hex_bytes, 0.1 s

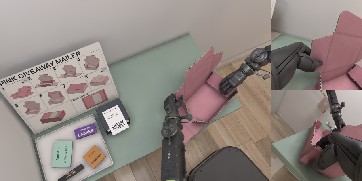R 435 920 415, -19 97 -15, -78 -24 -58, 36, tips 13 14 104, 18 61 105, 3 63 105, -10 63 102, -23 61 92. L 193 855 353, 65 50 57, 64 4 -77, 0, tips 19 -38 103, 19 -47 107, 4 -44 104, -10 -34 99, -23 -40 92. Base. Camera 1738, 0 91 41, 100 0 0

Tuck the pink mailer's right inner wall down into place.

8027F37FF8038057F3BAB7F67E480B800812804800800800800800800800800800800800800800800800FFF800800800800800800800800800800800800800800800800800800
